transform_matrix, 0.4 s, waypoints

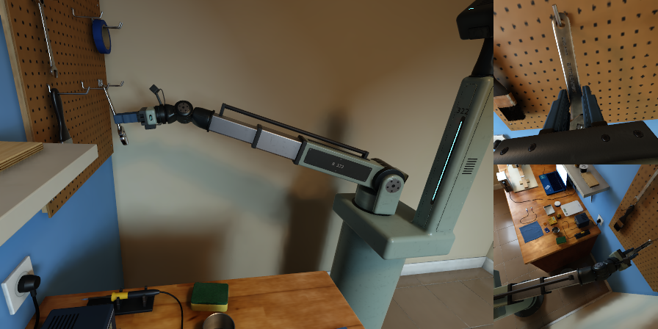R 1025 -145 406, 99 7 -14, 7 -100 0, 23. Camera 786 783 577, -22 -92 -33, -98 20 8
matrix: 0.139 0.068 0.988 1.025 0.007 -0.998 0.067 -0.145 0.990 -0.002 -0.139 0.406; gripper: 0.023

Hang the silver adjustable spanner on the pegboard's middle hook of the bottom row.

matrix: -0.056 0.068 0.996 1.056 -0.007 -0.998 0.068 -0.144 0.998 -0.003 0.057 0.401; gripper: 0.000
